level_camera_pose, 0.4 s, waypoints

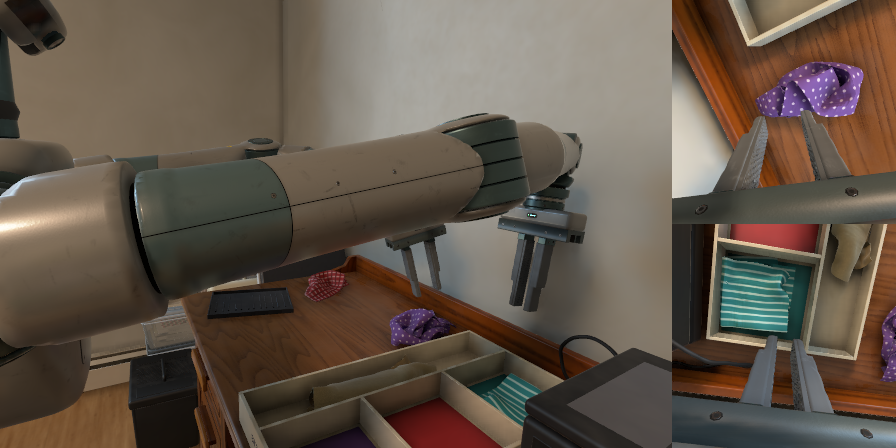R 335 252 644, -12 99 -7, -47 1 88, 17. L 216 304 859, 27 96 7, -93 27 -23, 41. Base. Camera 423, 0 18 98, 100 -2 0
R584563411488599493453501588017 L554576465527596507407527477041 B500500500

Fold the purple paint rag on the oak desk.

L556578466527596508405528485041
